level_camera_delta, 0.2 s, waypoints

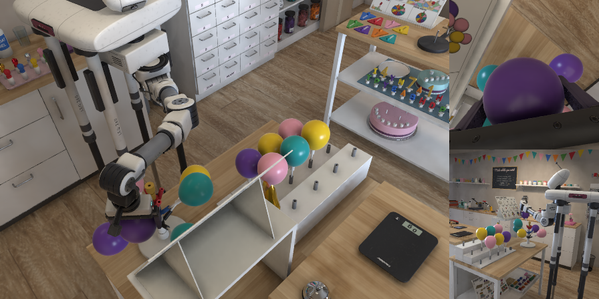R -282 873 609, -2 99 13, -100 -1 -3, 105. Base. Camera 2004, -3 70 72, 100 5 0

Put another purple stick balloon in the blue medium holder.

R487531502503506499495 B500500500
